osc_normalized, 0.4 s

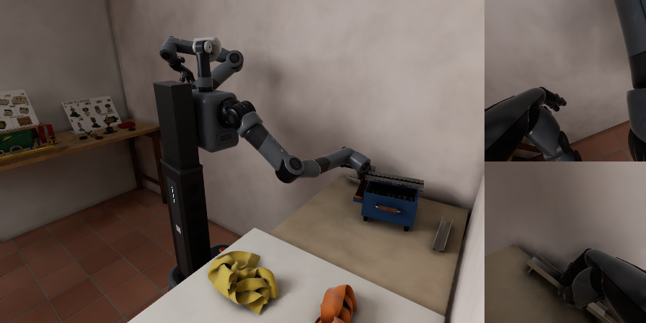R 625 -484 792, 26 5 -96, 95 18 27, 0, tips 16 42 122, 24 55 125, 6 55 124, -13 40 61. L 143 355 1238, 0 1 -100, -92 -38 0, 96, tips 17 13 122, 29 -106 123, 6 -107 125, -18 -107 121. Base. Camera -605 -1108 1424, 56 74 -37, 79 -62 -4

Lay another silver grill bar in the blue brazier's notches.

[-0.024, -0.008, 0.218, 0.000, 0.000, 0.000, 1.00, 0.000, 0.000, 0.000, 0.000, 0.000, 0.000, 0.000, 0.000, 0.000, 0.000, 0.003, -0.017, 0.000, 0.000, 0.000, 0.000, 0.000, 0.000, -1.00, 0.000, 0.000, 0.000, 0.000, 0.000, 0.000, 0.000, 0.000, 0.000, 0.000, 0.000, 0.000, 0.000, 0.000, 0.000]
